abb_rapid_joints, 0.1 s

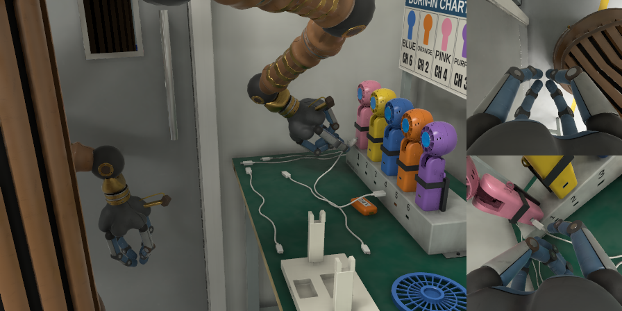R joints -11 79 -122 70 43 -84 -51, 775 116 889, 70 -36 -62, -55 29 -79, 0, tips 0 35 115, 22 0 179, 0 -7 140, -22 0 179. L joints -34 -54 11 127 5 -66 137, 205 281 670, 16 0 -99, 34 -94 6, 16, tips 0 18 179, 18 0 178, 0 -18 179, -17 0 178. Torso joints 422. Base. Camera -193 -755 1386, 52 76 -38, 81 -58 -4
T_ROB_R: MoveAbsJ [-11.4,79.3,-122.3,69.8,43.2,-84.0,-50.8], vmax, fine, tool0;
T_ROB_R: g_MoveTo 0.0;
T_ROB_R: Set_thumb [0.0,35.0,114.6];
T_ROB_R: Set_index [22.4,0.0,178.8];
T_ROB_R: Set_middle [0.0,-6.9,139.7];
T_ROB_R: Set_ring [-22.3,0.2,178.5];
T_ROB_L: MoveAbsJ [-34.4,-53.8,11.1,127.2,5.0,-65.8,136.6], vmax, fine, tool0;
T_ROB_L: g_MoveTo 15.8;
T_ROB_L: Set_thumb [0.0,17.5,178.5];
T_ROB_L: Set_index [17.5,0.0,178.5];
T_ROB_L: Set_middle [0.0,-17.9,178.9];
T_ROB_L: Set_ring [-17.4,0.0,178.3];
Set_torso [422.3];
Set_base [0.0,0.0,0.0];

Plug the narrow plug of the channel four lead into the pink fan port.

T_ROB_R: MoveAbsJ [-11.3,79.2,-122.4,69.6,43.1,-83.8,-50.9], vmax, fine, tool0;
T_ROB_R: Set_thumb [0.0,34.1,119.8];
T_ROB_R: Set_index [22.7,0.4,178.2];
T_ROB_R: Set_middle [0.0,-13.6,129.4];
T_ROB_R: Set_ring [-22.7,0.2,178.7];
T_ROB_L: g_MoveTo 15.7;
T_ROB_L: Set_thumb [0.0,17.4,178.5];
T_ROB_L: Set_index [17.8,0.0,178.6];
T_ROB_L: Set_middle [0.0,-17.8,178.6];
T_ROB_L: Set_ring [-17.7,0.0,178.4];
